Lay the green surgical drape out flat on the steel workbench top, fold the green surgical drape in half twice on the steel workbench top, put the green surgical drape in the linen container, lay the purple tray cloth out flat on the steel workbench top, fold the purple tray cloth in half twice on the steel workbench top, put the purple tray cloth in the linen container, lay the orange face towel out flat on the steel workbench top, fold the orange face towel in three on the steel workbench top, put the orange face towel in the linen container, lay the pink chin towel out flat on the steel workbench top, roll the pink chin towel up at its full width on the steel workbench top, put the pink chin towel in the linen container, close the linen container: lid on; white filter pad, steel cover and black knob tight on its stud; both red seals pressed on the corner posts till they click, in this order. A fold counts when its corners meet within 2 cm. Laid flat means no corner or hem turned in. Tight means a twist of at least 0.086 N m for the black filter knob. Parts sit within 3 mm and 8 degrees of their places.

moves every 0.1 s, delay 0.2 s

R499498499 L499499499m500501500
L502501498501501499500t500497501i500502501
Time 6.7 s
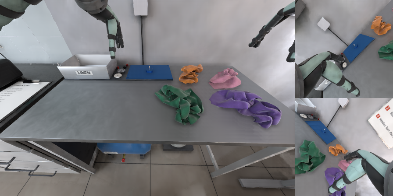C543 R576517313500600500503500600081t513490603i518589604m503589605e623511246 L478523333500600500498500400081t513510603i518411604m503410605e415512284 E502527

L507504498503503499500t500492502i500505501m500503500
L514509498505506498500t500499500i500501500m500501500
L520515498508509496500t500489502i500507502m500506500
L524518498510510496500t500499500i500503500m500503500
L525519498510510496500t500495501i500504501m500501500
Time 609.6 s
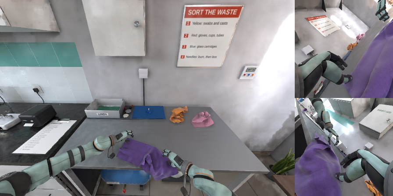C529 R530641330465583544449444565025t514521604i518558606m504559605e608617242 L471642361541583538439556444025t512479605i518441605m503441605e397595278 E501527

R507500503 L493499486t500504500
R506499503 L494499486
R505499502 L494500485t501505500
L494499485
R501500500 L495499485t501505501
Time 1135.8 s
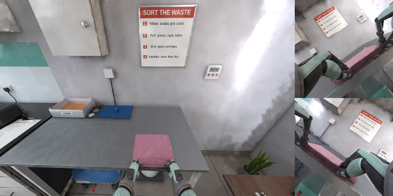C529 R530641320473578557500441581000t513530606i518541605m502542607e598624228 L492642319528578556496559419000t513470606i517458605m502459606e420629232 E501527

R501492507484501499500e497499524 L499492507484498502500
R501491508484501500500e495500525 L498491508485498501500
R501491508484501500500e493499526 L498490509485498501500
R501492509485502499500 L499491509484498501500e520500522
R502492509485502499500 L499493509484499501500e516497526
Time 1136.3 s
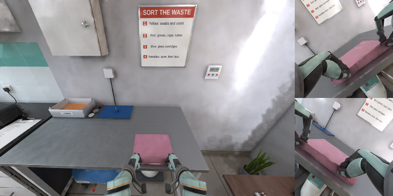C529 R530639324474591532500467594000t513530606i518541605m502542607e597623241 L492639322526591531498533406000t513470606i517458605m502459606e427630241 E501527

R501493509484501500500 L499494509485499500500e511495528
R501494510484501500500 L498494510485499500500e508493530
R501494510485501500500 L498494510484499501500e508491531
R501495510485500499500 L498495510484499501500m502508496e507489531
R501496510484500500500 L498496510485499501500e504488530
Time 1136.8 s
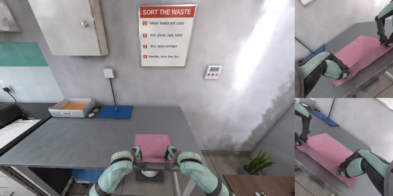C529 R530636328474597504502496600000t513530606i518541605m502542607e591623255 L492636326525597504499504400000t513470606i517458605m502459606e434629254 E501527

R501497509484501500500 L498498510485500501500e502486529
R501499509485501500500 L498499510484499501500e500484529
R501500510485500500500 L498499510484499500500e498483529
R501501510485500499500 L498501510485499500500e498483527
R501502509485501499500 L499502509486499501500e501484523
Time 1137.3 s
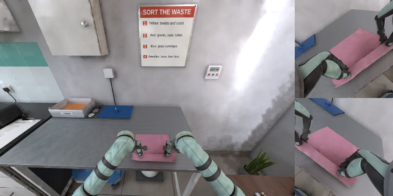C529 R530636332474593473501528596000t513530605i518541605m502542607e585617270 L492635331524593472499471404000t513470606i517458605m502459606e436620273 E501527

R501501507488501500500 L499501507489499501500e501486518
R501500504493501500500 L498500505492499500500e499490513
R501499501497501500500 Le499494507
hold
hold
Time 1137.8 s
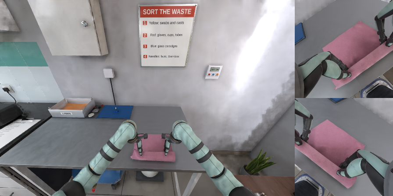C529 R530637335475585454501548588000t513531605i518541605m502542607e582612277 L492636334524585453499452413000t513470606i517458605m502459606e436614281 E501527

hold
R501500501499500499500 L499500501499499501500
R501501502497500499500 L499501503498499501500
R501503503496501500500 L499503504496499501500
R501503504495501500500 L499503503495499500500
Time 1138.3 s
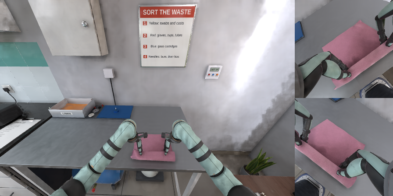C529 R530637336475584452501549587000t513531605i518541605m502542607e581612279 L492636335524584452499451413000t513470606i517458605m502459606e437613282 E501527

R501503503495500500500 L499503503495499500500
R500504502495500500500 L498504503495500501500
R500504502496501500500 L498505502496500501500
R501504502497501499500 L498505502497499501500e498495506
R501503501498500499500 L498503501498499500500e495494506
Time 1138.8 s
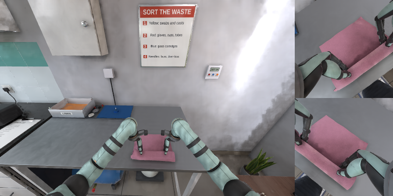C529 R530640337474579444500558582000t513531605i518541605m502542607e579610281 L492638336524579444499442418000t513470606i517458605m502459606e439611285 E501527

R500502500499500500500 L498502500499499500500e495495505
R500500499
hold
L499499500
hold
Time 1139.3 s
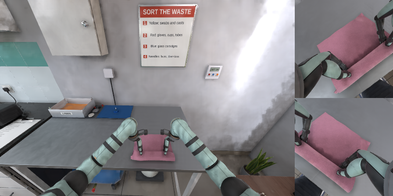C529 R530641338474577442501560580000t513531605i519541605m502542607e579610282 L492640336524577442499440420000t513470606i517458605m502459606e437609286 E501527

hold
R501499499502500500500t501518494i498490496m501495496 L499499500503500500500t501481493i499510496m502504497
R501499499506500500500t500510497i499497498m501499497 L499499500506499500500t500489496i500504498m501500498
R501499500510501500500t500500499i499507501m501508500 L499499499510499500500t499499498i500493500m501492499
R501499500514501500500t499504499i500503500m501502499 L499499499514500500500t499495499i500498500m500497499
R500499501516501500500t499498499i500510500m501506499 L499498501515500499500t499501499i500490500m500493499
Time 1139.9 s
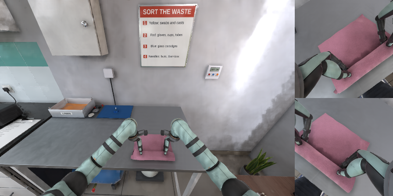C529 R530641338474581447501555584000t513531605i518542605m503543606e580612279 L492640337525581447500445416000t514470606i518458605m503457606e435611284 E501527

R500498503516500500500t499502499i500508500m500500499 L500498502515500499500t499500500i500495499m500497500
R500498503515500500500t499495499i500512497m500506499 L500499502515500500500t499507499i500490498m500492500
R500497501514500500500t500499500i500502499m500501500 L500497502514500500500t499503499i500498499m500498500
R499492499512500500500t500493500i500504500m500506500 L500491500513500500500t500508500i500495500m500494500
R499487498511500500500t500496500i500501501 L500487498511500499500t500504500i500499501m500497500
